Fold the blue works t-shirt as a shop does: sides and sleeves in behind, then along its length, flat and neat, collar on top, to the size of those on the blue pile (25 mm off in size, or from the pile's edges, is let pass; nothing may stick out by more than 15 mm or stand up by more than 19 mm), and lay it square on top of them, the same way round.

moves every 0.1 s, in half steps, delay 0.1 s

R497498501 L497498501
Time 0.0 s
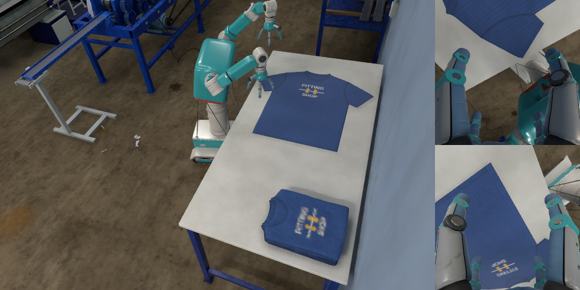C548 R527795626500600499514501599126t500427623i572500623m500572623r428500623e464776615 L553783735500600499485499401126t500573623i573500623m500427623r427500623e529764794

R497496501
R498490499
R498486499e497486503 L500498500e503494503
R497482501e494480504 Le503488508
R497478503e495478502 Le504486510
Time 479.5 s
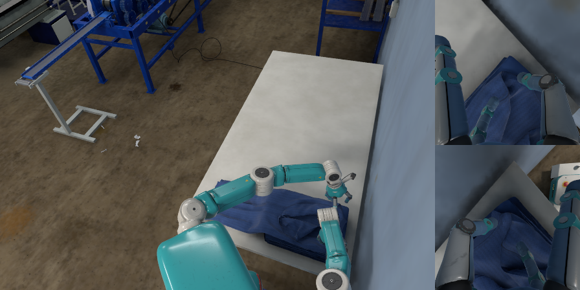C548 R580827400520598495410520539042t500472623i593500611m500528623r404500609e557757333 L600826453529596495588472461042t500528623i593500612m500473623r406500610e513768443

R498508499 L498506499
R500508500 L498508499
R498508499499500502500 L498508499
R499508497501500503500 L498506499498500499500
R499508497 L498506499
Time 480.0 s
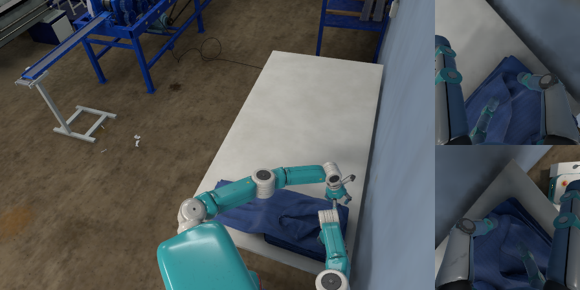C548 R580830400518598495410518539042t500472623i593500611m500528623r404500609e557760333 L600829453528596494588472461042t500528623i593500612m500473623r406500610e514769441

R501508498 L498508499499500502500
R498508499 L500508500
R498508499 L501506498500500500500
R498508499 L498506499
R498508499 L496508498
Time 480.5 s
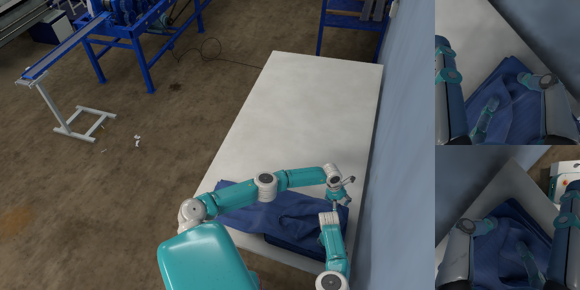C548 R580833400517598495410518539042t500472623i593500611m500528623r404500609e557762333 L600832453527596493588472462042t500528623i593500612m500473623r406500610e516770437

R498508499 L498508499
R498508499 L498508499
R498508499 L499508497
R498506499 L498506499
R498502499
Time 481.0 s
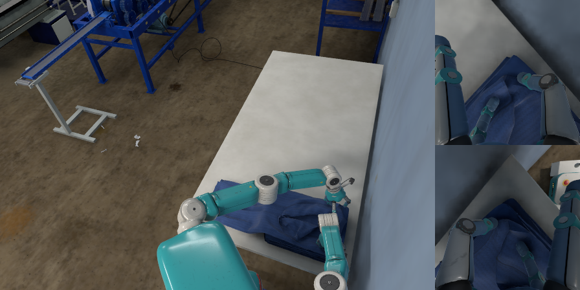C548 R580836400517598495410518539042t500472623i593500611m500528623r404500609e556764334 L600835453527596494588472462042t500528623i593500612m500473623r406500610e516772435

hold
Rm500501500
hold
L498498499
R498500499 L500500500
L500502500
R500500500 L499502497
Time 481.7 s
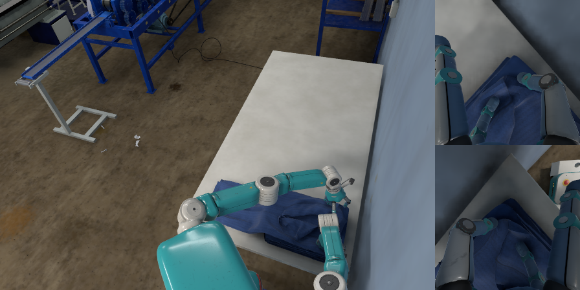C548 R580836400517598495410518539041t500472623i593500611m500527623r404500609e556764334 L600836453527596494588472462042t500528623i593500612m500473623r406500610e517772433

R500500500 L496504498
R498502499m500502501 L496504498
R501502498500500500500
hold
hold
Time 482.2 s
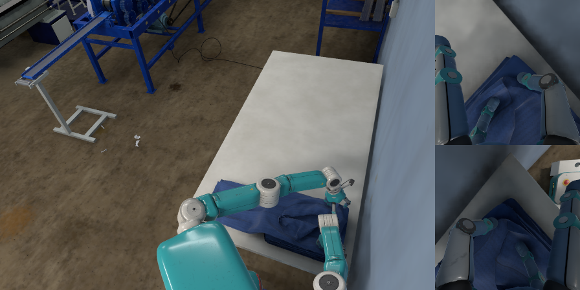C548 R580836400517598495409517539041t500472623i593500611m500527623r404500609e556764334 L600837452527596494588472462042t500528623i593500612m500473623r406500610e518772432

Lm500499501
Rm500503501 L500500500m500498501
hold
L499500497
L499502497m500497501
Rm500503502 L498502499
